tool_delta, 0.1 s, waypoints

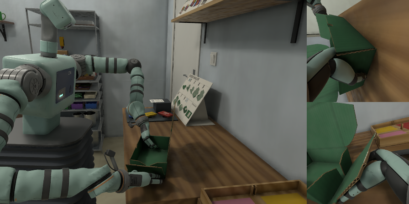R -20 441 627, 13 53 84, 99 0 -15, 81, tips 13 -11 103, 17 86 105, 3 89 105. L 17 458 887, 64 77 2, 5 -7 100, 5, tips 13 -30 104, 18 -48 105, 3 -49 105. Camera 1276, 0 27 96, 100 -2 0

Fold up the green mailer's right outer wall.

R505500504500500500500t500500500i500503499m500499500 L503500503497500501495t501489496i500506498m500502500
